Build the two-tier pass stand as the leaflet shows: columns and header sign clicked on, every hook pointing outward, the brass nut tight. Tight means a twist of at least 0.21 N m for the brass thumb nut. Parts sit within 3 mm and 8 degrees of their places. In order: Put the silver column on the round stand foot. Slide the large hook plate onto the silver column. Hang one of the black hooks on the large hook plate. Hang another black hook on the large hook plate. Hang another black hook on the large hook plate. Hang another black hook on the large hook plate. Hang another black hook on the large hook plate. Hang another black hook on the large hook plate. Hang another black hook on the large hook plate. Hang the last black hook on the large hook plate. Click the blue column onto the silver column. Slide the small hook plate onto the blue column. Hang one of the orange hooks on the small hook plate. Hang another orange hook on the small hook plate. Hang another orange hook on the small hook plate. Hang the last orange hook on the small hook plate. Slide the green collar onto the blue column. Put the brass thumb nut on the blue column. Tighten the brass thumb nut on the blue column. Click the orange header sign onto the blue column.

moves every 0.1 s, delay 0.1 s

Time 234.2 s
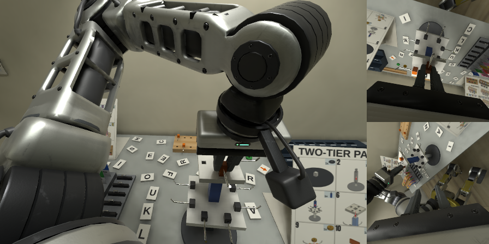C530 R564537252441571539559571461036e603513160 L517554301501594534400500504013e463493330 E548529

L500509500
L500508500
L500505500
hold
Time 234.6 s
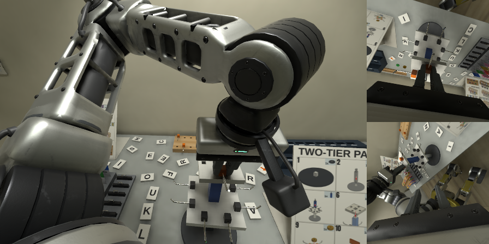C530 R564537252441571539559571461036e603513160 L517556301501594534400500504013e464494331 E548529

hold
hold
L500500500500500500514
L500500500500500500513
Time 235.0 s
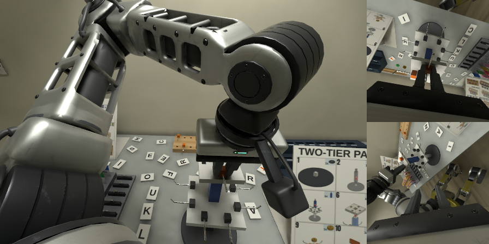C530 R564537252441571539559571461036e603513160 L517557301501594534400500504013e464495331 E548529

hold
hold
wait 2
L500495500
L500489501
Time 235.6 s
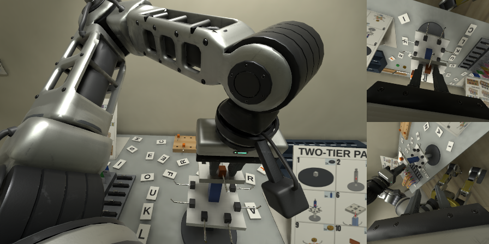C530 R564537252441571539559571461036e603513160 L517557301501594534400500504026e464495331 E548529

L501484508
L503482517499500500500
L505486530498500500500
L506491542497500500500e481516508
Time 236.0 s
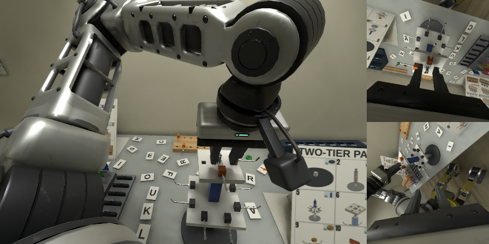C530 R564537252441571539559571461036e603513160 L517551305501594533400500504026e460495331 E548529

L507496549496500500500e482518508
L508497552496500500500e486517507
L508498553497500500500
L508498553497500500500
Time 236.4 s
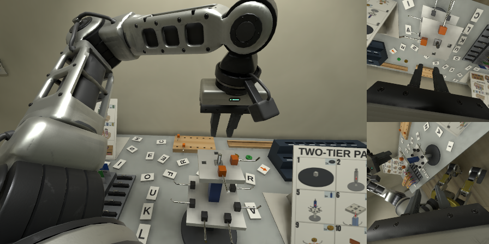C530 R564537252441571539559571461036e603513160 L520548324501596527400500504026e453502335 E548529

L508500553497500501500
L507502552497500500500
L502509547497500500500
L496518542497500500500e497511504
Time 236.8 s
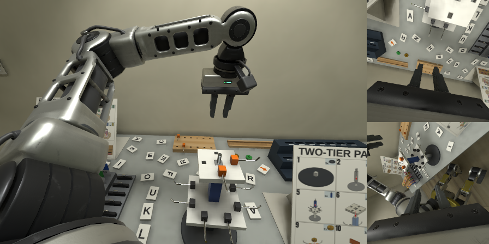C530 R564537252441571539559571461036e603513160 L523548347500598522400500504026e452508337 E548529

L491529537497501500500e492514504
L486537534497501500500e489517504
L484541532497500500500
L483541531497500500500
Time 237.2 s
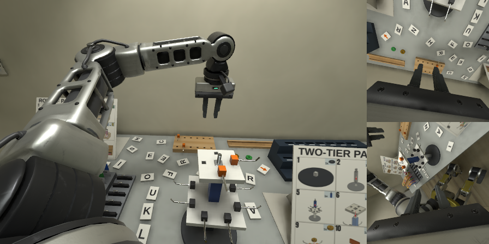C530 R563537252441571539559571461036e603513160 L519559364500599516400499504026e449514339 E548529

L483541530496500500500
L483541530496500500500
L483541531497500500500
L483540531497500500500e502512502
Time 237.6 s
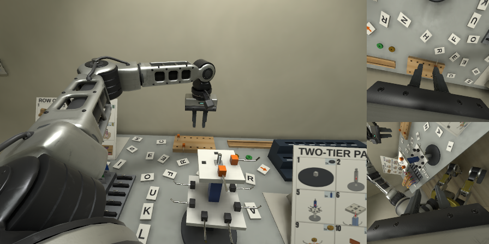C530 R564537252441571539559571461036e603513160 L512577377500600510400499504026e447522341 E548529

L483540530497500500500e506513503
L483540530497500500500e511514504
L484541530496500500500
L485540529497500499500
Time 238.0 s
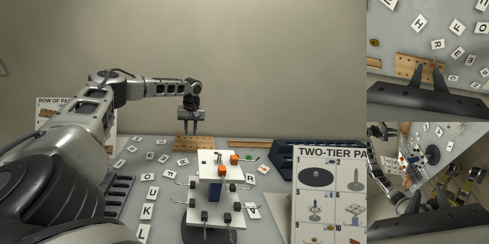C530 R564537252441571539559571461036e603513160 L504595390500600505400499504026e450528342 E548529

L488537523498500499500
L491532516499500500500
L496523508
L499514503500500500500
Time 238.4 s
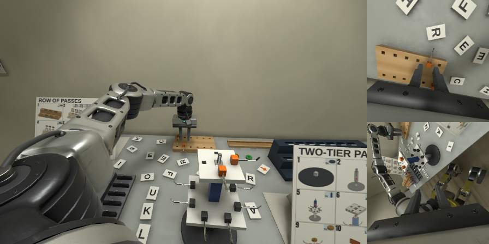C530 R564537252441571539559571461036e603513160 L498611400500600500400500504026e458537343 E548529

L500506501
hold
hold
hold
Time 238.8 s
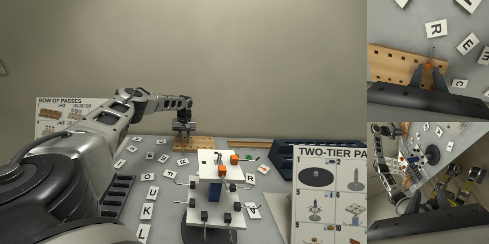C530 R564537252441571539559571461036e603513160 L498615401500600500400500505026e460539344 E548529

L500500500
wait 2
L500503500
L500507500
L500510500500501500500
L499511500
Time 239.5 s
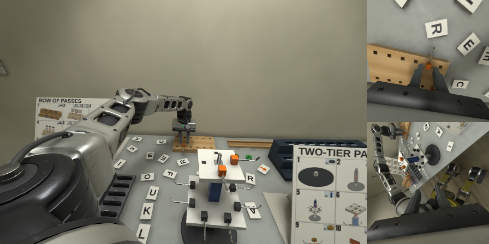C530 R564537252441571539559571461036e603513160 L498616401500600500400500504026e460540344 E548529

L499510500500501500500
L500508500
L501504500
hold
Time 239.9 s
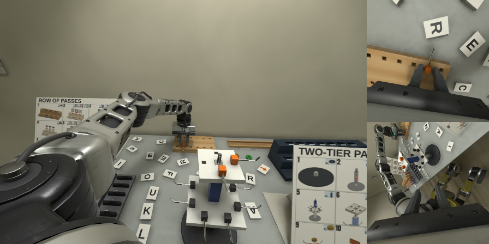C530 R564537252441571539559571461036e603513160 L498620401500600500400500506026e461542343 E548529

hold
L500500500500500500474
hold
hold
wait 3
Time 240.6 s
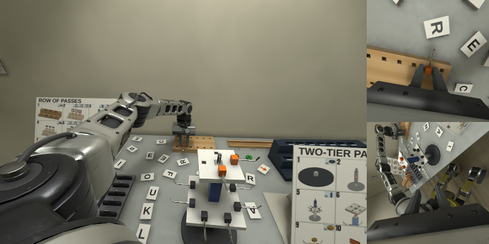C530 R564537252441571539559571461036e603513160 L498621401500600500400500506013e461543343 E548529

hold
hold
L500494500
L500487499500499500500
L501477496500495500500e491484501
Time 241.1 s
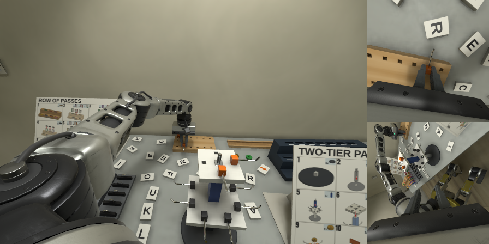C530 R564537252441571539559571461036e603513160 L498619401500600500400500506013e461542343 E548529

L502469490500489500500e484478500
L504464478500477500500e475476498
L507464468499466500500e471478495
L508466460499458500500e473483495
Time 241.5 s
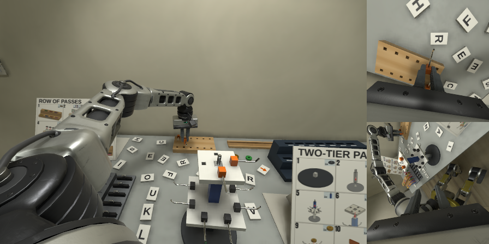C530 R564538252441571539559571461036e603513160 L499606395500600501402500481013e454534343 E548529

L509466457499454500500e474485493
L510466455499452500500e478488493
L510466454499451500500e484488494
L510466454499451500500e488490495
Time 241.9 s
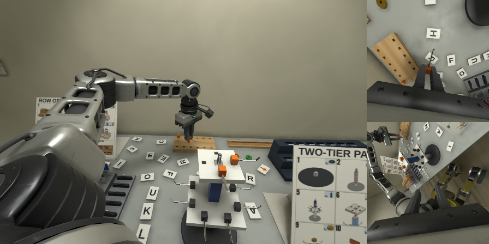C530 R564537252441571539559571461036e603513160 L504591376500600501436501423013e442527340 E548529

L510465454498451500500e493489496
L510465454498450500500
L511465454499450500500
L511465454499450500500
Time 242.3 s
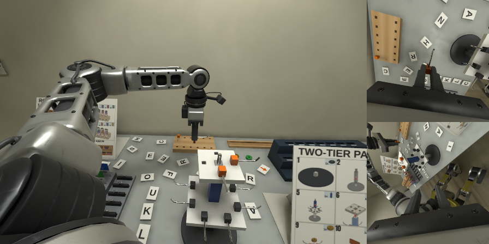C530 R563537252441571539559571461036e603513160 L508576356501600501505501400013e438523338 E548529

L511465453499451500500e507480497
L511465453498451500500
L511464454498450500500
L511465454499451501500
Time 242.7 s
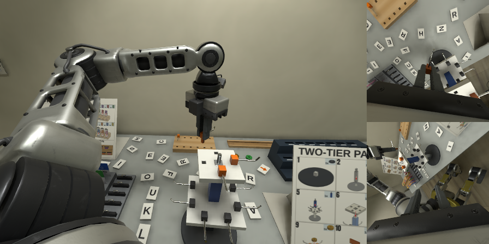C530 R564537252441571539559571461036e603513160 L513561337501600501571500429013e440515337 E548529

L510467455499452501500e516470492
L509477462499460500500e512474492
L507489472499470500500e509482494
L504500484499482500500
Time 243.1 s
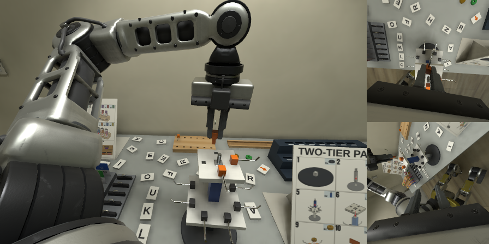C530 R563537252441571539559571461036e603513161 L517549319500600501599500485013e446504334 E548529

L502507493499492500500
hold
L500502500
hold
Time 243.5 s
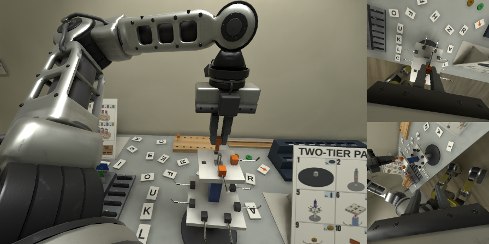C530 R563537252441571539559571461036e603513160 L517551316500600500600500497013e448502334 E548529

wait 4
L500501499
L500502499
L500504499
L500506500
L500507500
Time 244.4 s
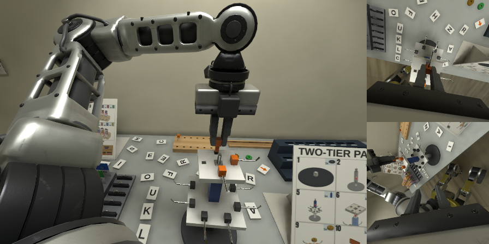C530 R564537252441571539559571461036e603513160 L517552316500600500600500497013e448502334 E548529

L500507500
L500504500
hold
L500500500
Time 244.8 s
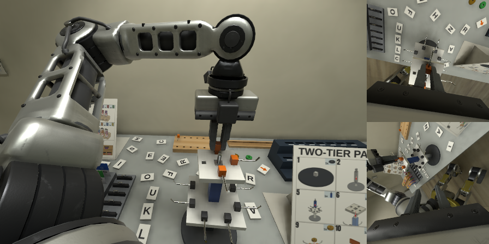C530 R564537252441571539559571461036e603513160 L517554316500600500600500497013e448503334 E548529

hold
L500501500
L500505500
L500509500
L500508500
L500505500
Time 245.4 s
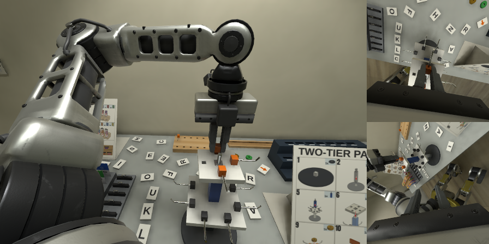C530 R564537252441571539559571461036e603513160 L517556316500600499600500497013e448504335 E548529

hold
hold
L500501500500500500515
L500501500500500500513
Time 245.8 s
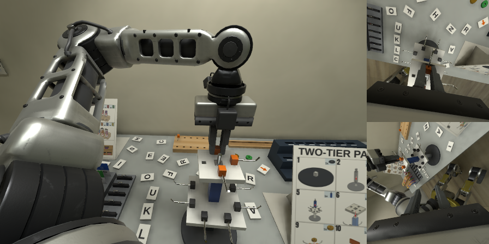C530 R564537252441571539559571461036e603513160 L517557316500600500600500497013e448505335 E548529

hold
hold
hold
hold
L500494500
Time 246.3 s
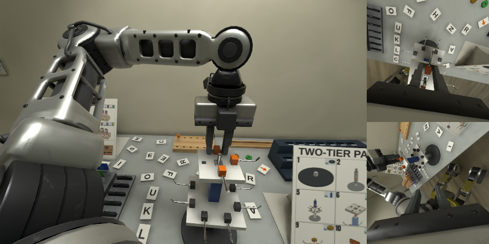C530 R564537252441571539559571461036e603513160 L517558316500600500600500497026e448505335 E548529

L500488501
L501483509501500500500
L501482519502500500500
L502486533502500500500
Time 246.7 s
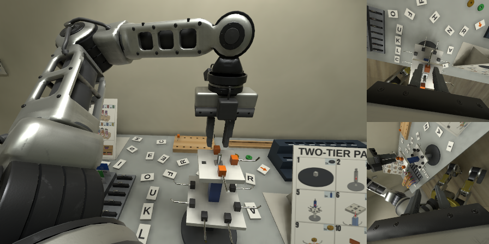C530 R564537252441571539559571461036e603513160 L518552319500600501600500497026e447504334 E548529

L503492545503500500500e498501500
L503496552504500500500
L503497555505501500500
L503498557505501500500
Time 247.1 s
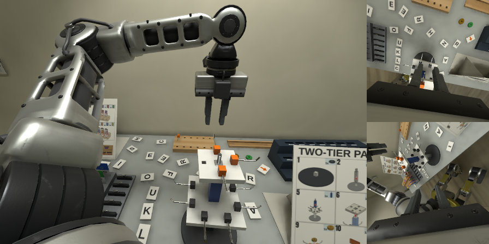C530 R563537252441571539559571461036e603513160 L518548338500600505600500497026e447504335 E548529

L504498557505500500500
L504499557505500500500
L502501555505500500500e513500502
L498508551505500499500e509503503
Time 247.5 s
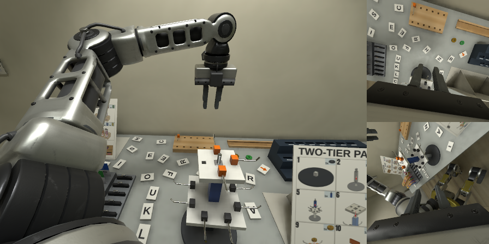C530 R564537252441571539559571461036e603513160 L520548363500599511600500496026e451506336 E548529

L494517547505500499500e504508504
L487528542505501500500
L483536536505501500500
L481541534504500499500
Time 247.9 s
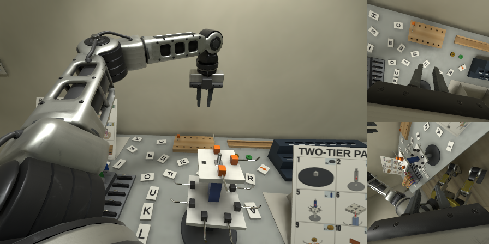C530 R563537252441571539559571461036e603513160 L515556382500599517600500495026e453509338 E548529

L480541533504500499500
L480541533505500500500
L481540533505500500500
L480541533504500500500
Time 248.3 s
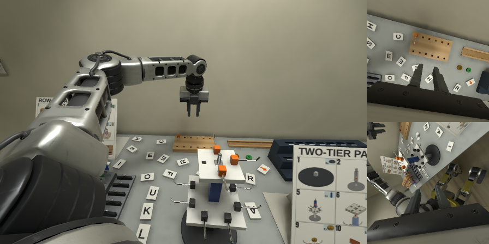C530 R564537252441571539559571461036e603513160 L507574396501597523600500496026e449518340 E548529

L480541533504500499500
L480541532504500499500
L480540532505500500500
L481540532505501500500
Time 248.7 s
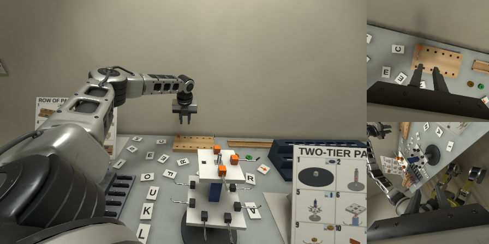C530 R564537252441571539559571461036e603513160 L498592410501596528600500496026e449526342 E548529

L483539531504501499500
L486536525503500499500
L490532518503500500500
L496524510502500500500
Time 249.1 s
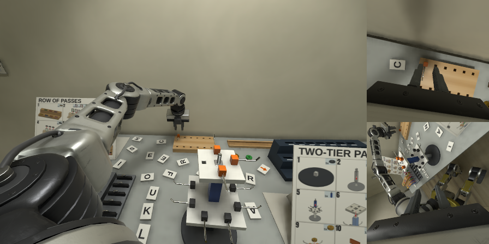C530 R564537252441571539559571461036e603513160 L490608422502594533600500495026e455536343 E548529

L499515504
L500507500
hold
hold
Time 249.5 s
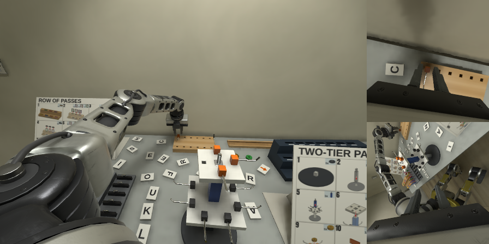C530 R564537252441571539559571461036e603513160 L490614424502594534600500495026e458541343 E548529

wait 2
L500503500
L501506500
L501510499
L501512499
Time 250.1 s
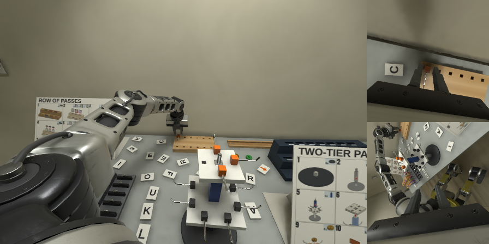C530 R564537252441571539559571461036e603513160 L490615424502594534600500495026e459541343 E548529

L501510499500499500500
L501508499
hold
hold
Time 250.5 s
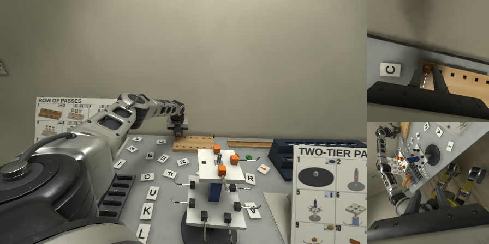C530 R563537252441571539559571461036e603513160 L490620423501594534600500496026e460544343 E548529

L500500500
hold
L500500500500500500474
hold
L500500500
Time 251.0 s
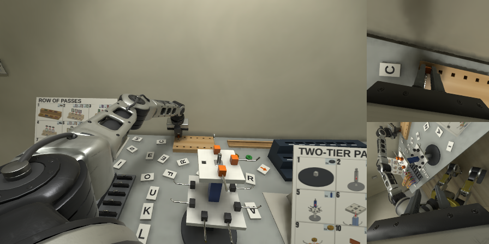C530 R564537252441571539559571461036e603513160 L490620423501594534600500496013e460544343 E548529

hold
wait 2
R504500497498500498500 L500495500
R509500494496500494500 L500488500
R516500489493500490500 L501477498500503501500e493483502
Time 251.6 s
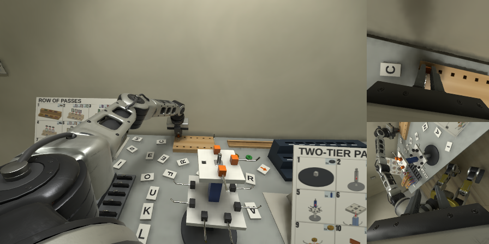C530 R565537251443573538561569460036e603513160 L490619423501594534600500496013e460543343 E548529

R521500485491500486500 L504468494499507502500
R524499484490500484500 L509462486497515505500
R524499484490500485500 L513459478495523508500
R519499488492500488500 L517458472494529509500
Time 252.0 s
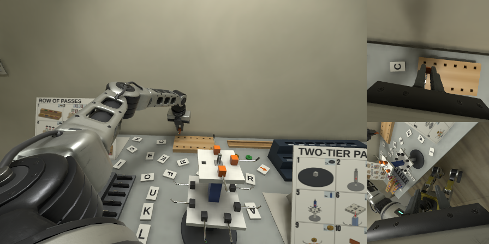C530 R574537245459587527573549452036e602509161 L493605419502595531598505479013e455535343 E548529

R512499492494500492500 L520460468493532509500
R506499496 L522467464492534509500e498482498
R502500499 L524475461492535509500e501485498
L528486456493535508500e503490499
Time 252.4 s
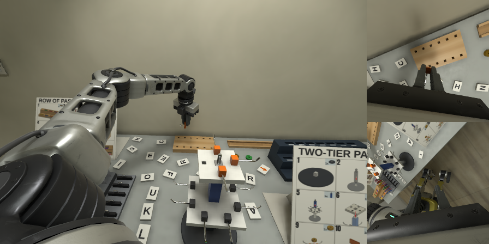C530 R579537242468592521577538449036e601507162 L502589405502598521576512436013e451527342 E548529

L531495453493535506500e505494500
L531499451492536505500e507495500
L530501451492536504500e510497501
L530501453493534503500e512498501
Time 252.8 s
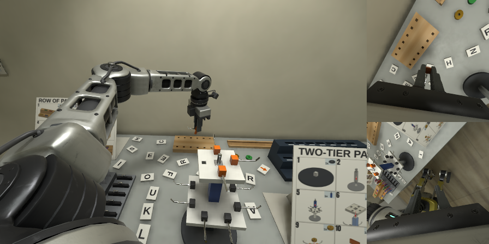C530 R579537242468592521577538449036e601507162 L515586385501600510531509405013e453523342 E548529

L528500457493530502500e514498501
L520500467494523502500e511498500
L513500479496515501500
L507500490498508500500
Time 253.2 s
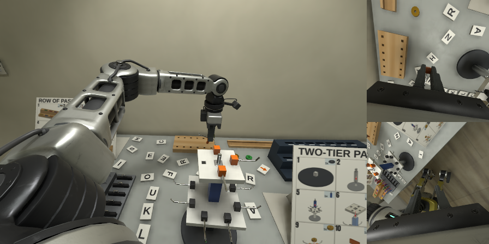C530 R578537242468592521577538449036e601507162 L525586368500600501491501400013e458522342 E548529

hold
hold
hold
B500500502
B500500510
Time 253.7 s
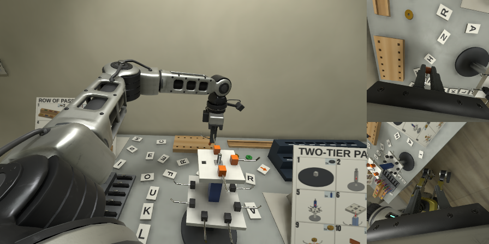C530 R578537242468592521577539449036e601507162 L526586367500600500486500401013e459522342 E548529

B501500522
L499500500 B501500535
R500500501 B501500546
R499500501 L498500500 B502500555
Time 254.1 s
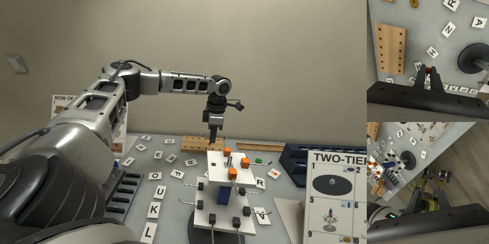C530 R578537242468592521577539449036e600507160 L526586367500600500486500401013e461522343 E548529

B502500562
L499501501500499500500 B502500569
B502500574
B503500577
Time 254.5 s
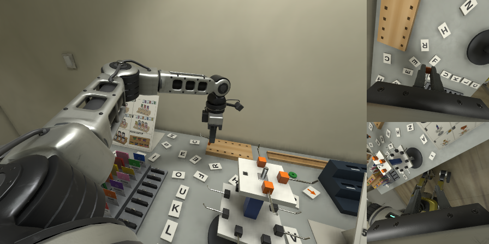C530 R578537242468592521577539449036e599506159 L525586367500600500487500401013e462522343 E548529

B503500578
B503500577
B502501574
B502501569
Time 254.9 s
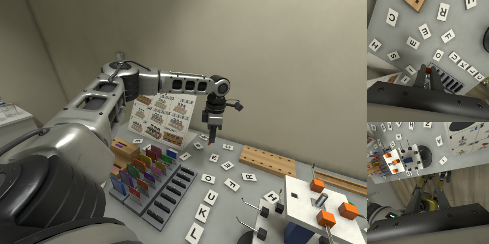C530 R578537242468592521577538449036e599506159 L525587367500600500487500401013e462522343 E548529

B502500562
B502500554
L501499499 B501500545
B501500535
